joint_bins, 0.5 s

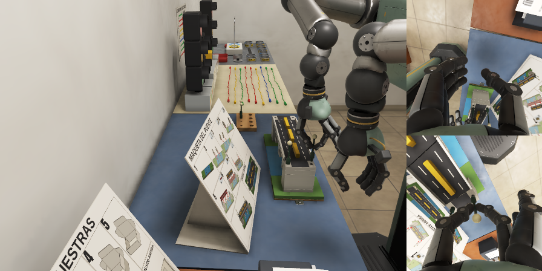R joints 105 -9 -106 93 -68 18 46, 402 138 176, -7 4 -100, -83 56 9, 0, tips 0 -9 145, 23 84 142, 0 9 147, -23 84 142. L joints 130 72 -131 123 -84 10 -43, 391 392 203, -6 0 -100, 100 0 -6, 25, tips 0 22 145, 23 -21 147, 0 -21 147, -23 -21 147. Torso joints 719. Base. Camera 735 1024 636, -1 -90 -43, -100 3 -3

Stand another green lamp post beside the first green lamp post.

126 127 126 127 129 126 127 0 128 128 128 128 128 128 128 128 128 128 128 128 128 128 128 128 128 128 128 52 128 128 128 128 128 128 128 128 128 128 128 128 128 128 128 128
